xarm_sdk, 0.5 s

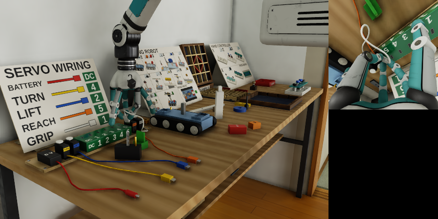R 670 159 74, -1 3 -100, 98 21 -1, 11, tips 0 -13 146, 94 -30 143, 9 13 147, -7 8 145, -93 -30 143. Base. Camera -129 661 342, 75 -61 -26, -64 -77 0
arm.set_servo_cartesian([670.4, 159.5, 74.1, -179.7, -1.8, 102.0])
arm.set_gripper_position(58)
arm.move_thumb(0.0, -13.1, 146.0)
arm.move_index(93.7, -30.2, 143.4)
arm.move_middle(9.4, 13.2, 147.3)
arm.move_ring(-6.7, 8.4, 144.8)
arm.move_little(-93.3, -30.5, 142.7)
base.move(0.0, 0.0, 0.0)

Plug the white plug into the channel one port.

arm.set_servo_cartesian([674.0, 152.2, 66.3, -180.0, -2.0, 103.0])
arm.set_gripper_position(0)
arm.move_thumb(0.0, -8.4, 143.5)
arm.move_index(93.5, -30.2, 143.5)
arm.move_middle(4.6, 6.4, 143.4)
arm.move_ring(-5.0, 7.7, 144.1)
arm.move_little(-93.4, -30.6, 142.6)
base.move(-0.1, -0.2, 0.0)
